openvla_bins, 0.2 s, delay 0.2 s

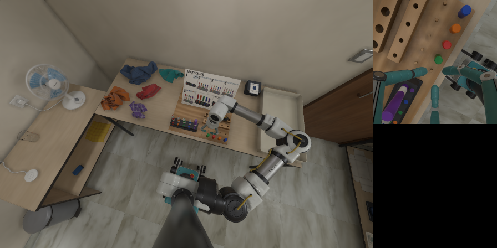R 162 46 903, 1 36 93, -30 89 -34, 32, tips 0 -23 199, 20 11 199, -19 11 199. Base. Camera 999, 0 -36 -93

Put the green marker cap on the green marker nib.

128 137 149 127 129 130 47 128 128 128 128 128 128 128 128 128 128 128 128
